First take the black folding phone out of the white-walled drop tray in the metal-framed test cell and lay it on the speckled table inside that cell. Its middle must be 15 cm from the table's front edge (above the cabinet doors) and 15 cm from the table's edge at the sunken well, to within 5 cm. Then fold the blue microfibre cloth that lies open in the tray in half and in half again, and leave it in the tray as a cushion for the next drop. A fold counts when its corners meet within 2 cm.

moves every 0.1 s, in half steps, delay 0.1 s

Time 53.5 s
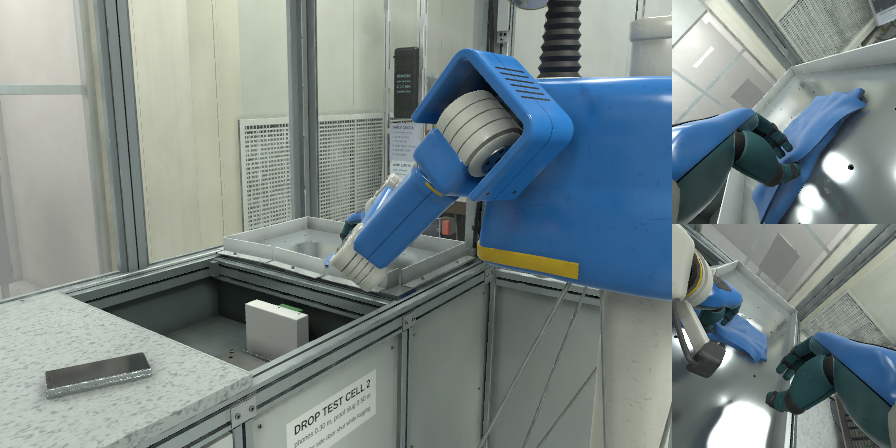C513 R557577619497600504437495578030t515524625i521569626m504569626e625592580 L514599610486598515565520427018t515469624i521436625m504436625e515573504

Lt500496500i500504500m500504500
Lt500495500i500505500m500504500
Lt500495500i500505500m500504500
Lt500495500i500505500m500505500
Lt500495500i500505500m500505500
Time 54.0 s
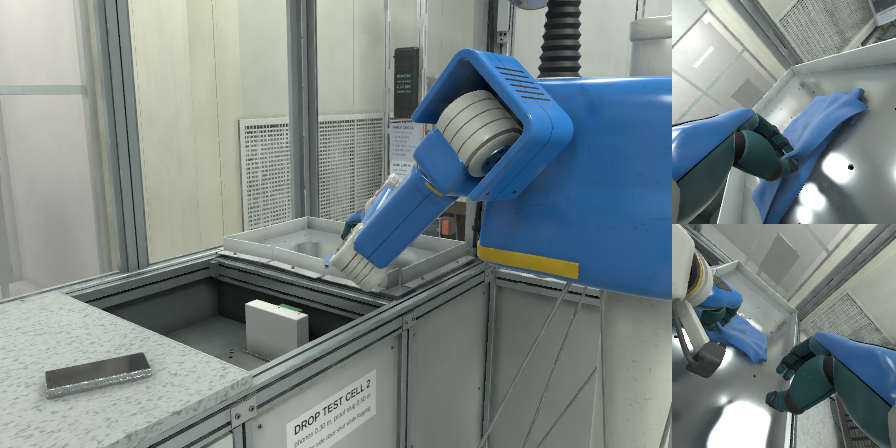C513 R557577619497600504437495578030t515524625i521569626m504569626e625592580 L514599610486598515565520427004t515462625i521443626m504443625e515573504

Lt500495500i500506500m500505500
Lt500493499i500507499m500505500
Lt500492499i500508498m500505500
Lt500497499i500504499m500506500
Lt500489496i499508497m500504498
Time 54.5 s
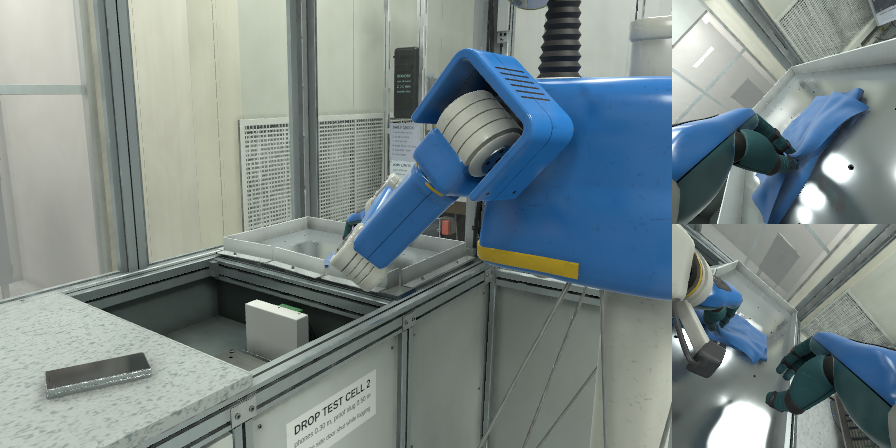C513 R557577619497600504437495578030t515524625i521569626m504569626e625592580 L514599610486598515565520427000t515462626i522446627m504448627e515573504

Lt502476490i498517493m501508495
Lt504464483i497524489m501511493
Lt504462481i497526488m501512493
hold
Lt504462481
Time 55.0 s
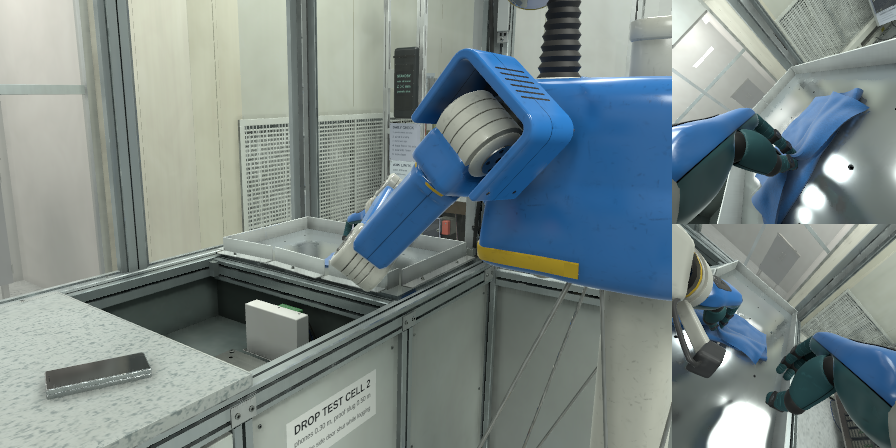C513 R557577619497600504437495578030t515524625i521569626m504569626e625592580 L514599610486598515565520427000t516461625i522448626m502451625e515573504

hold
Li496525487
hold
Lt504462481m503511494
hold
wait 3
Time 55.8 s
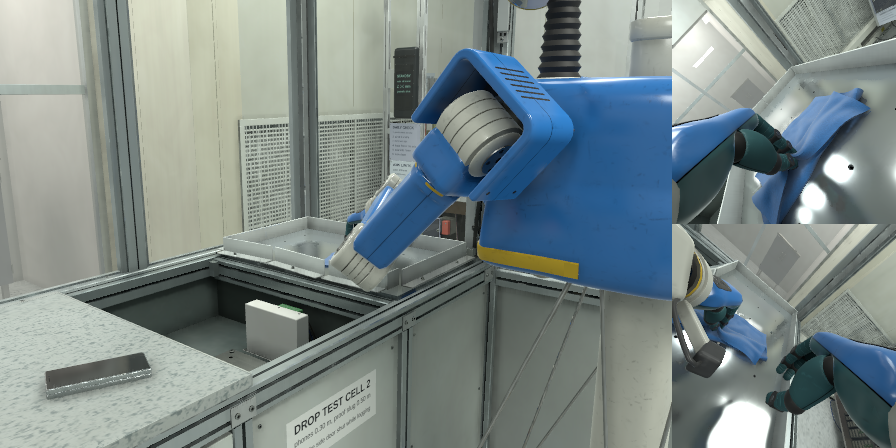C513 R557577619497600504437495578030t515524625i521569626m504569626e625592580 L514599610486598515565520427000t517460625i523448626m507450626e515573504

hold
L496488500495500494500
L492478503489500489500
L489470505482500484500
L485464508477500478500
L481468512473500475500
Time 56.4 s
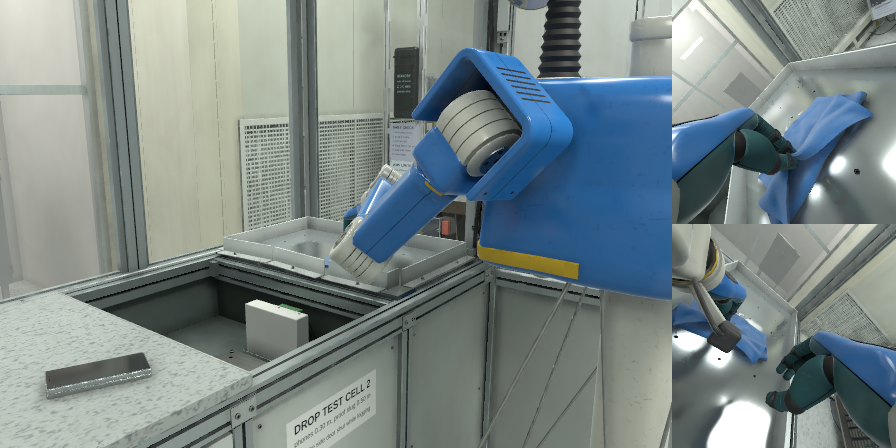C513 R557577619497600504437495578030t515524625i521569626m504569626e625592580 L513595610493599508566510426000t517460626i523448626m507450626e514570508

L478474515471500475500
L473486513473500477500
L473492513475500479500
L479496510480500482500e501446540
L485498508486500487500e497454530
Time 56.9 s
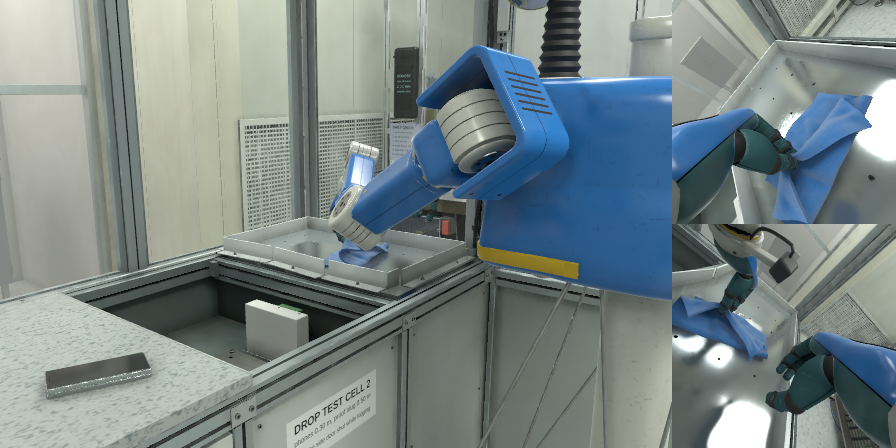C513 R557577620497600504437495578030t515524625i521569626m504569626e625592580 L507591614516597482564475427000t517460626i523448626m507450626e514553523

L489498505491500491500e496462521
L490498503493500493500e498470516
Le499482510
hold
hold
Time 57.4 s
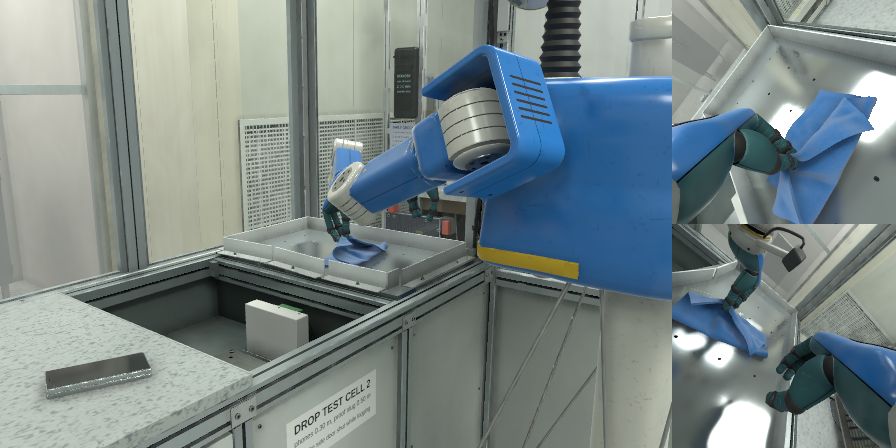C513 R557577620497600504437495578030t515524625i521569626m504569626e625592580 L505591615523594475562466429000t517460626i523448626m507450626e513547526

hold
hold
hold
hold
hold
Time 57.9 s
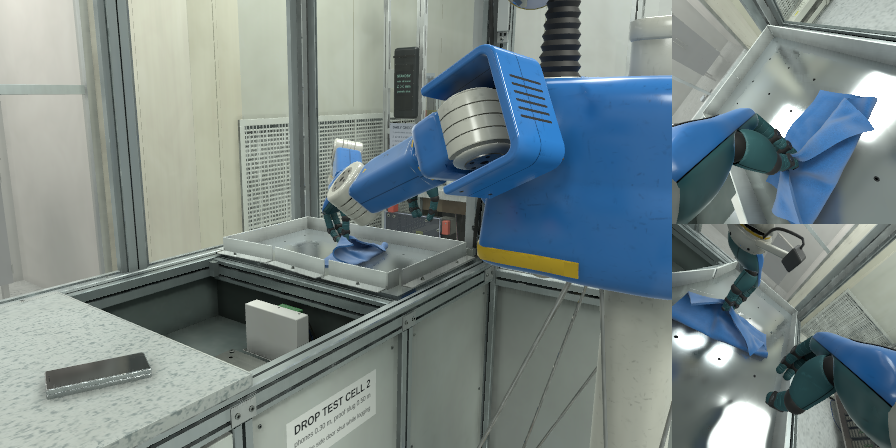C513 R557577619497600504437495578030t515524625i521569626m504569626e625592580 L505591615523594475562466429000t517460626i523448626m507450626e513547526

hold
hold
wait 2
L498504496504500504500
L498510498507500507500
L496516498509500509500
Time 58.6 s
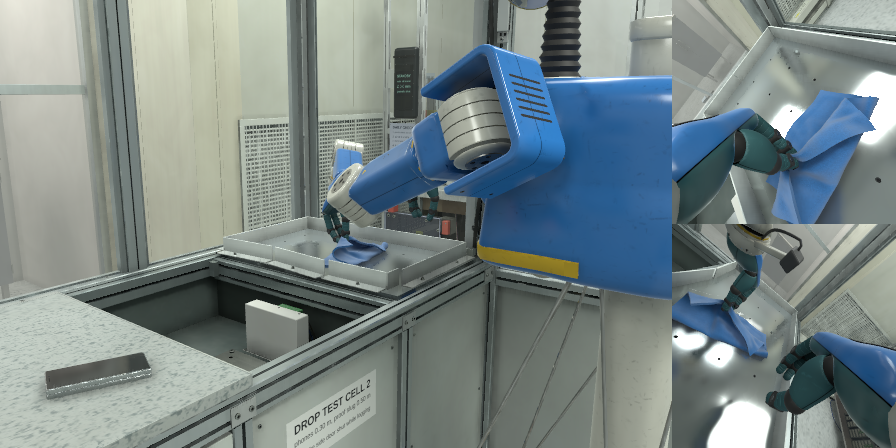C513 R557577620497600504437495578030t515524625i521569626m504569626e625592580 L505592615521595476563468429000t517460626i523448626m507450626e513548526

L498514498511500509500
L498514496511500509500
L498510496509500507500
hold
hold
